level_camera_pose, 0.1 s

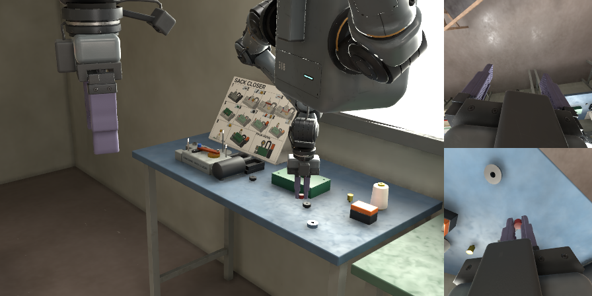R 250 665 1454, 0 100 0, -100 0 9, 16. L -152 196 620, 0 100 0, -31 0 95, 94. Base. Camera 1550, 0 33 94, 100 -1 0
R563666614500600500400500509016 L462549405500600500469500595094 B500500500

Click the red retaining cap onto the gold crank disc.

R557665621500600500400500504000
